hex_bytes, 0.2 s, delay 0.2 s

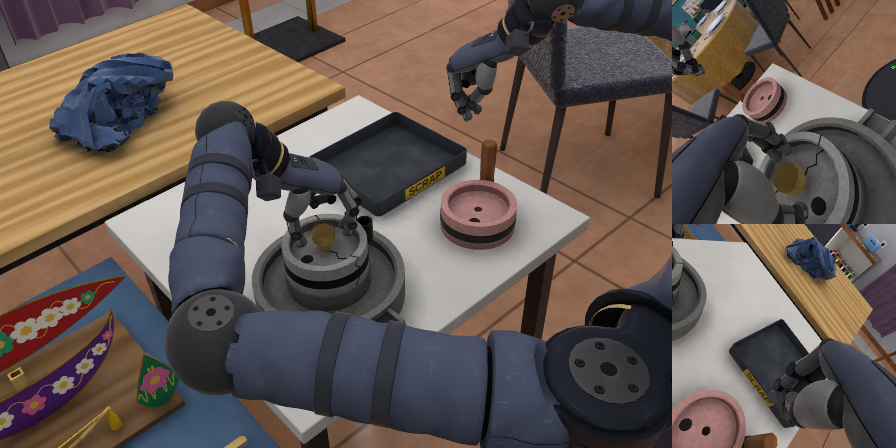R 165 584 943, 0 100 0, -88 0 47, 0, tips 15 57 119, 23 48 124, 5 39 119, -10 43 56, -22 42 51. L -68 648 750, 0 100 0, -93 0 -38, 52, tips 15 -13 124, 24 -80 125, 7 -81 126, -10 -40 66, -21 -39 60. Camera 785, -5 65 76, 100 8 0

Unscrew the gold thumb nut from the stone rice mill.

800801800800800800FFF8008008008008008008008008008008008008008008008008007FB7F97FEA1D740800800800800800800800800800800800800800800800
